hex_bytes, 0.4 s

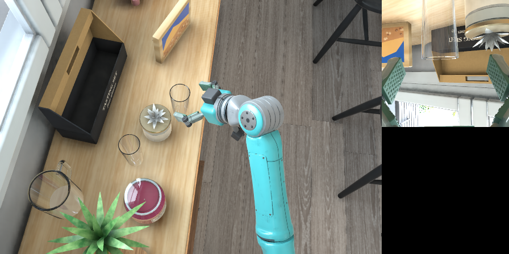R 4 835 427, -63 62 46, -59 0 -81, 96. Camera 960, 1 92 39, 100 -1 0

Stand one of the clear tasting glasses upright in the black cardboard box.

76375B8BB59F7EE634000
